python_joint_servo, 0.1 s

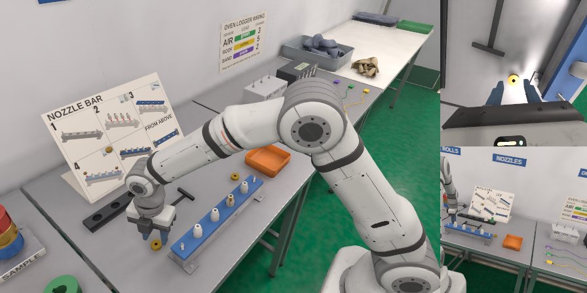R joints -22 35 96 0 49 -88, 586 207 44, 0 0 -100, -94 -33 0, 43. Torso joints 455. Base. Camera 205 504 716, 43 -66 -61, -82 -57 4
arm.servo_j([-0.377, 0.610, 1.674, -0.006, 0.857, -1.529])
arm.gripper.move(0.043)
torso.move(0.455)
base.move(0.000, 0.000, 0.000)

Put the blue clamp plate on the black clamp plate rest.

arm.servo_j([-0.366, 0.532, 1.652, -0.005, 0.957, -1.523])
